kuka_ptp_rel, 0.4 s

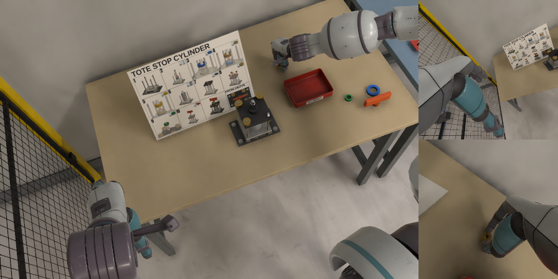R joints 116 32 -119 80 52 -49 84, 906 -187 21, 0 0 -100, 98 -22 0, 12, tips 22 34 153, 24 78 155, 9 55 79. L joints 42 84 43 114 93 -112 22, 434 551 596, 0 0 -100, -100 0 0, 119, tips 21 14 152, 30 -130 154, 6 -130 154. Torso joints 448. Base. Camera 121 444 1350, 44 -14 -89, -52 -85 -12

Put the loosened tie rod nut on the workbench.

R: PTP_REL {A1 0.74, A2 0.40, A3 0.40, A4 0.66, A5 0.62, A6 -0.67, A7 -0.65}
R: GRIP(18.8)
R: SET_thumb({thumb_x 0.0, thumb_y -6.1, thumb_z 0.2})
R: SET_index({index_x -0.2, index_y 7.5, index_z 0.2})
R: SET_middle({middle_x 0.0, middle_y 0.0, middle_z 1.1})
L: PTP_REL {A1 0.04, A2 -0.07, A3 0.08, A4 0.04, A5 0.00, A6 -0.11, A7 0.00}
